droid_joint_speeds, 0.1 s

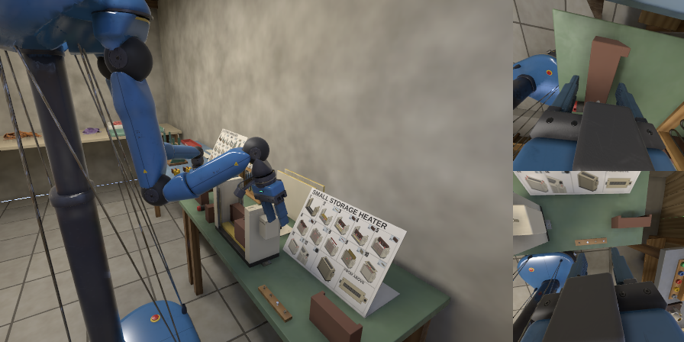R joints 34 0 120 0 -103 -43, 406 -439 306, 24 -17 -96, 13 -97 21, 47. L joints 30 16 60 0 -77 60, 459 434 84, 0 0 -100, 100 -1 0, 70. Torso joints 813. Base. Camera -27 -1028 708, 49 81 -32, 86 -52 0

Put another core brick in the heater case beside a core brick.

[-0.01, 0.00, 0.00, -0.01, 0.00, 0.01, 0.50, 0.01, 0.04, -0.10, 0.00, 0.06, -0.01, 0.25, 0.000, 0.000, 0.000, 0.00]
